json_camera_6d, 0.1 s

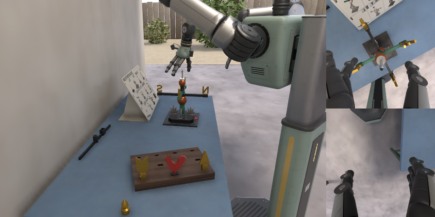R 496 -282 1618, 3 93 36, -99 -3 15, 126, tips 0 -75 145, 23 74 147, 0 74 147, -23 74 147. L 104 -213 1393, -13 87 48, 69 -27 67, 115, tips 0 70 147, 23 -103 129, 0 -63 149, -23 -101 131. Base. Camera 609, -2 -93 -36
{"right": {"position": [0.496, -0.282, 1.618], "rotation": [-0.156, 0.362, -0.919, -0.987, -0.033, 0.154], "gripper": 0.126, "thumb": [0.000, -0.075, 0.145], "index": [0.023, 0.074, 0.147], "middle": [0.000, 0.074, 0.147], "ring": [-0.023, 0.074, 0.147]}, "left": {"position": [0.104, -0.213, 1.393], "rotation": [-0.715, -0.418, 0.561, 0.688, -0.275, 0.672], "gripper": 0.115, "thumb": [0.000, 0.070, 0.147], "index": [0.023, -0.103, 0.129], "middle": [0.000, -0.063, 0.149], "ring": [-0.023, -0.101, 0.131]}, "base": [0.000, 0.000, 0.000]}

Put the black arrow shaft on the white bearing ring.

{"right": {"position": [0.496, -0.282, 1.618], "rotation": [-0.156, 0.363, -0.919, -0.987, -0.033, 0.155], "gripper": 0.126, "thumb": [0.000, -0.075, 0.145], "index": [0.023, 0.074, 0.147], "middle": [0.000, 0.074, 0.147], "ring": [-0.023, 0.074, 0.147]}, "left": {"position": [0.094, -0.247, 1.374], "rotation": [-0.721, -0.424, 0.548, 0.678, -0.269, 0.684], "gripper": 0.113, "thumb": [0.000, 0.066, 0.145], "index": [0.023, -0.103, 0.129], "middle": [0.000, -0.063, 0.146], "ring": [-0.023, -0.102, 0.129]}, "base": [0.000, 0.000, 0.000]}
